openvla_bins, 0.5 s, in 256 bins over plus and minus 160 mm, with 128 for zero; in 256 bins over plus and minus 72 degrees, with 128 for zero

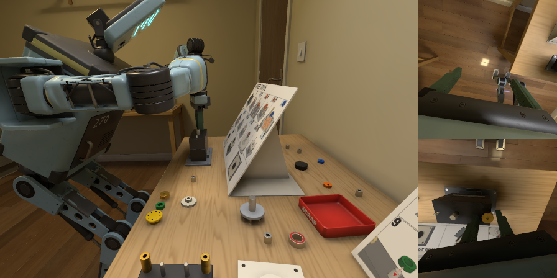R -37 -54 777, 4 95 30, -23 -29 93, 37. L -61 -294 1087, 5 95 30, -5 31 -95, 110. Base. Camera 297, -5 -95 -30

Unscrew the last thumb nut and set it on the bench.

129 128 129 131 184 146 86 128 128 128 128 128 128 255 128 128 128
